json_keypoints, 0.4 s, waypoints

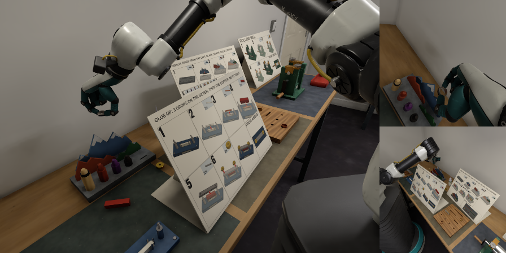R 532 -424 1081, 9 0 -100, 93 -35 8, 10, tips 18 28 107, 18 61 108, 7 44 64, -10 43 57, -22 41 52. Base. Camera 332 110 1345, -7 -85 -52, -99 11 -4
{"arm": {"points": [521.3, -424.1, 1200.1, 518.0, -419.0, 1079.3, 545.5, -429.4, 1081.7], "thumb": [17.5, 28.4, 106.6], "index": [17.9, 61.3, 107.9], "middle": [6.5, 44.5, 64.0], "ring": [-9.9, 42.6, 57.3], "little": [-21.6, 40.8, 52.5]}, "base": [0.0, 0.0, 0.000]}

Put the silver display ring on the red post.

{"arm": {"points": [552.8, -388.9, 1136.8, 550.4, -384.8, 1016.2, 575.0, -392.3, 1018.2], "thumb": [17.4, 30.1, 105.1], "index": [18.3, 56.5, 105.3], "middle": [6.5, 44.6, 64.0], "ring": [-10.0, 42.8, 57.1], "little": [-21.2, 40.8, 52.4]}, "base": [0.0, 0.0, 0.001]}
